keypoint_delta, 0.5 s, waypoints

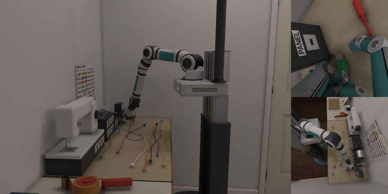R -167 528 2153, -33 74 59, -14 57 -81, 41, tips 0 24 114, 37 -12 147, -17 -14 87, -23 32 147, -27 -9 146. Base. Camera 561, 0 15 99, 100 0 0

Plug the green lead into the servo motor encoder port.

R508509499501498503500503496t500504493i500499499m500500502r500499501l500500500 B500500500
